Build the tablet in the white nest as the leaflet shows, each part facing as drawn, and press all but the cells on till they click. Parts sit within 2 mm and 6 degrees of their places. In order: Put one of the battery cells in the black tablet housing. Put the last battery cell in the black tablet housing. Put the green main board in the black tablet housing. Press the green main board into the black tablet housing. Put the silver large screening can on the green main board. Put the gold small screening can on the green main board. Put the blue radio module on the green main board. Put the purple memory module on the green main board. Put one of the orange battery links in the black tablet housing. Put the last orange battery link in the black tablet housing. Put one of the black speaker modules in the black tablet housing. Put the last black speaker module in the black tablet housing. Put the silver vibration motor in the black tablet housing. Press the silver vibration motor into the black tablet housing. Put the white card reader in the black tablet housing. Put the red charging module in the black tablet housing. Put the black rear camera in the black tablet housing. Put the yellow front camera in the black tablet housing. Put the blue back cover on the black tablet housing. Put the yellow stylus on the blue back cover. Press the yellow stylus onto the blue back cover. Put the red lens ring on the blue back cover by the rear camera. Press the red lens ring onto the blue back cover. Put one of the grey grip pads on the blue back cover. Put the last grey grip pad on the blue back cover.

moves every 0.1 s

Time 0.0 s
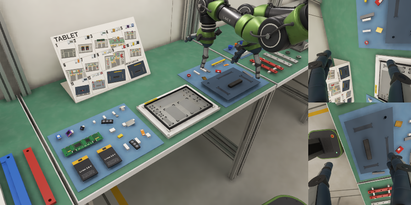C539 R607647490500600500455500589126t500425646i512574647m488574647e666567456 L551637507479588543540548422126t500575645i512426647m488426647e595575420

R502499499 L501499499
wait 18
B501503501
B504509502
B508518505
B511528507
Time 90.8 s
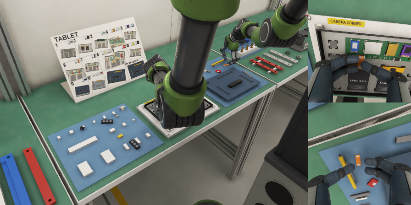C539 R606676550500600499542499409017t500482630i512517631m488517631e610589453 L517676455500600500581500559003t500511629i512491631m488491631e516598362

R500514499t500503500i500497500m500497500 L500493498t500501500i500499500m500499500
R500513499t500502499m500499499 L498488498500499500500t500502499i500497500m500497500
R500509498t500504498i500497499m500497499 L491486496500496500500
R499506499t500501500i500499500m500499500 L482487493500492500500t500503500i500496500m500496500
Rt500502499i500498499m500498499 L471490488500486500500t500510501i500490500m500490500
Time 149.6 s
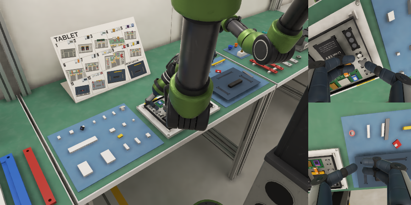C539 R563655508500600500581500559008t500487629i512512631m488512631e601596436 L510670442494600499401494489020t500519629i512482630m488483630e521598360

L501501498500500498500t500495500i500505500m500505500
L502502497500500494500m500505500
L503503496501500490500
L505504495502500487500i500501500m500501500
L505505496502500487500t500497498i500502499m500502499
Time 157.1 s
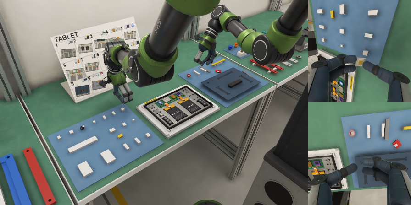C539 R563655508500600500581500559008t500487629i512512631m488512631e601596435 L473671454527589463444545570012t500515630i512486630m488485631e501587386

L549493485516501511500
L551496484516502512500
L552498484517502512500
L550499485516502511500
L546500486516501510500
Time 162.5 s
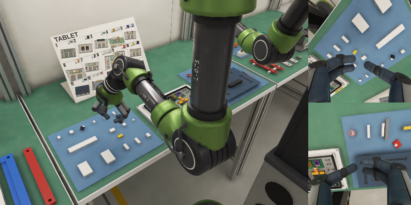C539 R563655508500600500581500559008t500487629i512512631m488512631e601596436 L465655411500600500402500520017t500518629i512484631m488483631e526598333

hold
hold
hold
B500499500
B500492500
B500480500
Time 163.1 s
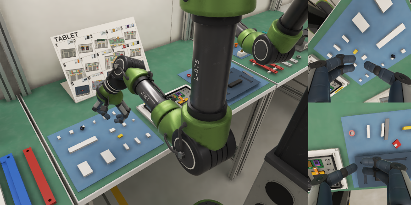C539 R564655509500600500581499559008t500487629i512512631m488512631e602596436 L465656411500600500402500520017t500518629i512484631m488483631e527598334

B500466500
B501455500
B501448500
B500446499
B500448499
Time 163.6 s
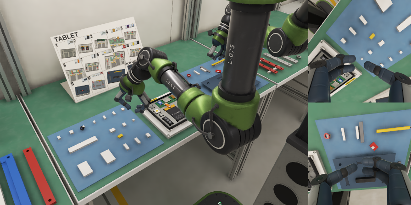C539 R584655524500600500581500559008t500487629i512512631m488512631e621595451 L485655427500600500402500520017t500518629i512484631m488483631e546598348

B501456500
B501467500
B500481500
hold
hold
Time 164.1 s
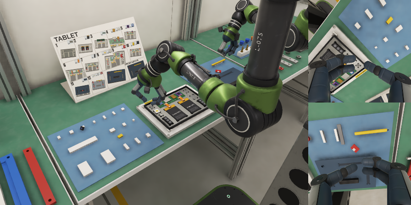C539 R596655533500600500581500559008t500487629i512512631m488512631e633596459 L497655436500600500402500520017t500518629i512484631m488483631e558598357

hold
hold
hold
hold
hold
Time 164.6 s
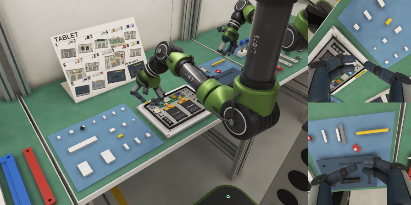C539 R595655532500600500581500559008t500487629i512512631m488512631e633596460 L497655435500600500402500520017t500518629i512484631m488483631e558598357

hold
hold
R498501498500496500500t500498500i500502500m500502500 L488502495500494497500t500502500i500498499m500498499
R498505499500492500500t500489500i500510500m500511500 L476504493499487493500
R497509500500487500500 L460508490499478489500t500502500i500498500
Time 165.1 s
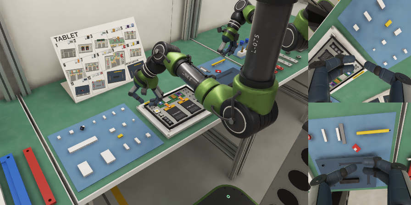C539 R595656532500600500578500562013t500484630i512515631m488514631e633595460 L494656434503600500401503514020t500519629i512482630m488482631e557599360

R496512501500483500500 L448510488500472486500
R495513501500481500500 L441511485501468484500
R495513501500480500500 L438511483503467483500
R494512503500480500500 L438511482504466484500
R493512507500479500500 L439512481506466485500
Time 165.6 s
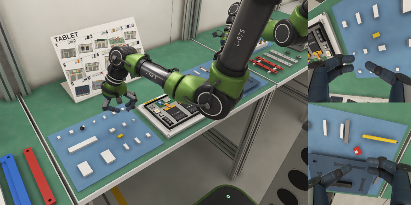C539 R593662533500600500559500581030t500476630i512522631m488523631e630593466 L470661429525596509408527471021t500520629i512482631m488481630e541599376

R492513510500479500500 L440512481507466486500
R492513510500480500500 L440512481509466486500
R494513506500481500500 L440511482510466487500
R496513500500483500500 L441511482511467488500
R500513493500486500500 L445511483512469491500
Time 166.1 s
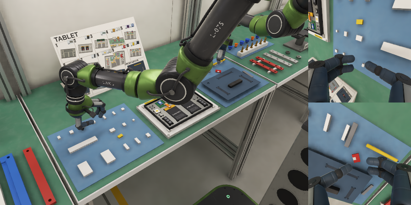C539 R590668537500600500533500594030t500476630i512522631m488523631e625589475 L444667422534586537441550437021t500520629i512482631m488481630e515591382

R502513488500489500500 L451511484511471493500
R503513489 L461511488510476495500
R503513493 L472510492507482496500
R502510497 L485510498504489498500
L495509502
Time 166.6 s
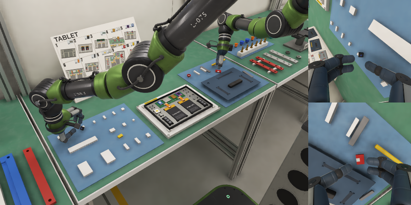C539 R590673533500600500524500597030t500476630i512522631m488523631e624589475 L428672418526577558468564430021t500520629i512482631m488481630e495580381

L501506503
L502502502500500501500
hold
hold
hold
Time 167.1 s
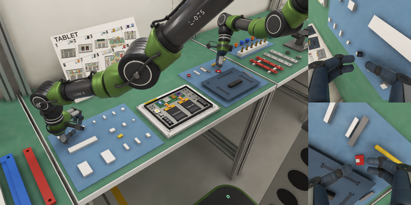C539 R590674534500600500524500597030t500476630i512522631m488523631e624589475 L427673419524577559469564429021t500520629i512482631m488481630e494579381

hold
hold
hold
R502500501 L502498500
hold
L502498500
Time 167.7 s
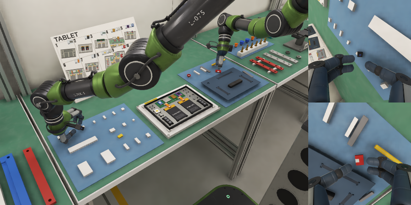C539 R590674534500600500524500597030t500476630i512522631m488523631e624588475 L427673419524577559469564429021t500520629i512482631m488481630e495579381

L502498500
hold
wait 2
R502505500t500501499i500499499m500499499
R503511500t500503499i500497499m500497499
R503515500t500501500i500499500m500499500
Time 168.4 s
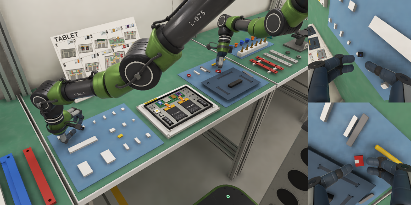C539 R591676534500600500524500597027t500477629i512521630m488522630e624588476 L428673419524577559469564429021t500520629i512482631m488481630e495580381

R503514500t500502499i500498499m500498499
R502511500t500502500i500498500m500498500
R501507500t500501500i500499500m500499500
Rt500502501i500498501m500497501
R501501499t500504501i500496501m500496501
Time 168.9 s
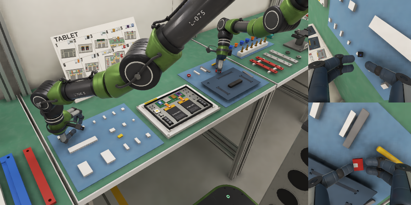C539 R591680534500600500524500597023t500479629i512519631m488519631e623586479 L428673419524577559469564429021t500520629i512482631m488481630e495580381

Ri500495500m500495500
Rt500505500i500495500m500495500
Rt500505500i500495500m500495500
Rt500503500i500495500m500495500
Rt500501499i500499499m500499499
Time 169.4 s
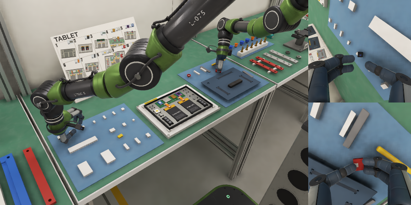C539 R591680534500600500524500597012t500485630i512514632m488514632e623586479 L428673419524577559469564429021t500520629i512482631m488481630e495580381

Rt500502498i500498498m500498498
R501498499
R501493499t500504499i500497499m500497499
R498484499500496500500
R491473499501490500500
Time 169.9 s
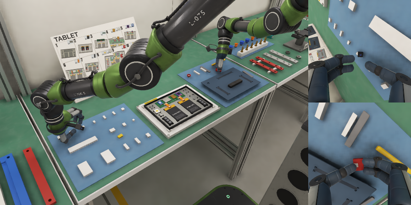C539 R590677534500600500521500598012t500485629i512514631m488514631e623587477 L428673419524577559469564429021t500520629i512482631m488481630e495580381

R483470496503481501500
R475476490507474502500
R470486485509468503500
R466493482509465503500
R465497481508462502500
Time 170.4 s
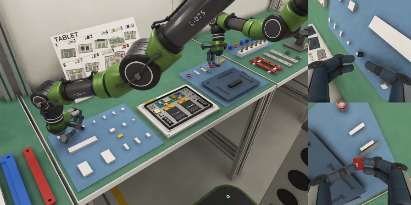C539 R578669530495599510480490597012t500485630i512514631m488514631e620590470 L428673419524577559469564429021t500520629i512482631m488481630e495580381

R463499480506461500500
R462500479503460499500
R460500478501460497500
R460500476498461496500
R459499474496461494500
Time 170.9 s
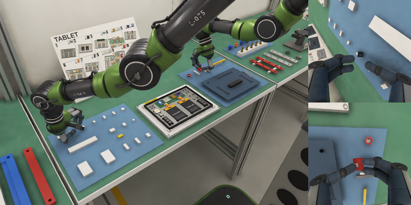C539 R561670520492599508429489569012t500485630i512514631m488514631e611588467 L428673419524577559469564429021t500520629i512482631m488481630e495580381

R462499469495462493500
R465498464496462493500
R472499458498462495500
R478499454499462498500
R484500450500462499500
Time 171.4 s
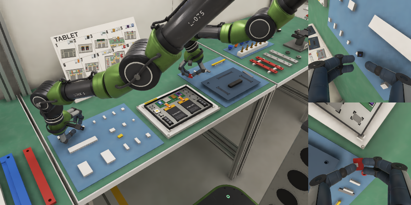C539 R547670504498600501402498520012t500485630i512514631m488514631e600586462 L427673419524577559469564429021t500520629i512482631m488481630e495580381

R488499450499462498500
R491499450499463498500
R493500451499463498500
R496501454500464499500
R498501457500466500500
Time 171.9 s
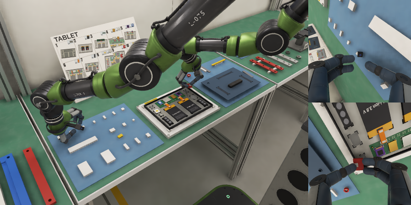C539 R543670483500600500406500465012t500485630i512514631m488514631e604591448 L427673419524577559469564429021t500520629i512482631m488481630e495580381

R502503464500471500500
R507506471500477500500
R511509479500484500500
R516513487
R515512493500496501500
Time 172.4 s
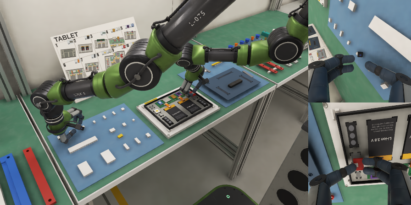C539 R547673473500600500419501441012t500485630i512514631m488514631e613595441 L428673419524577559469564429021t500520629i512482631m488481630e495580381

hold
hold
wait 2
R502500500500501500500
R502501500t500504497
R502503500
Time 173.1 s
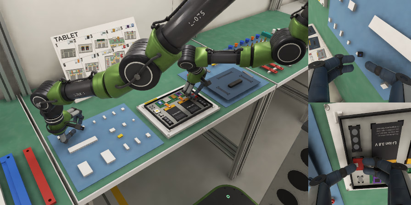C539 R548675472500600500419500441012t500485630i512514631m488514631e615596440 L427673419524577559469564429021t500520629i512482631m488481630e495580381

R501505500
R501506500
R502506500
R502504500499500500500
R501499500500500500500
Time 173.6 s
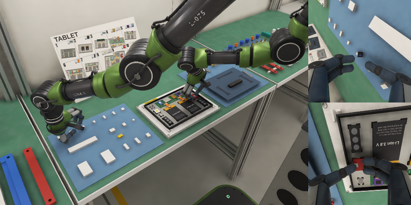C539 R548676472500600500419500441012t500485628i512514631m488514631e614596441 L428673419524577559469564429021t500520629i512482631m488481630e495580381

R502499500
hold
hold
hold
hold
R502499499499500500500m500498499 L503499501496500502500t500498500i500502500m500501500
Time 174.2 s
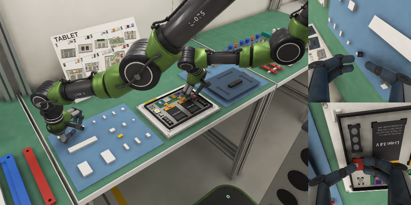C539 R548676472500600500419500441012t500485629i512514631m488514631e615596441 L427673419524577559469564429021t500520629i512482631m488481630e495580381

R502497499t500502499i500499499m500499499 L504499503492501504500t500499500i500501500
R501492500t500499500i500501500m500501500 L505500505488501505500t500497498i500503499m500502499
R503487500t500498500i500502500m500502500 L506500506488502505500t500499500i500501500m500500501
R513482503500502500500i500503500m500503500 L505503506492501503500t500498499i500502499m500501500
R525481507500503500500 L505506506t500498501i500501500m500503501
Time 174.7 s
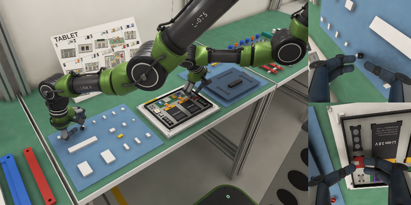C539 R549673472500600500419500441015t500483629i512516631m488516631e616596440 L429674421521586547464552422018t500517629i512484630m488482631e499582385

R542481512500505500500t500499501 L504508505t500499500m500501500
R554483516500506500500 L504508504t500497499i500503499m500502499
R562486518500507500500 L502505503t500499500i500501500m500501500
R562489518500507500500 L502504502t500498499i500501499m500502499
R554492515501506499500 L502502501t500496501i500504501m500504501
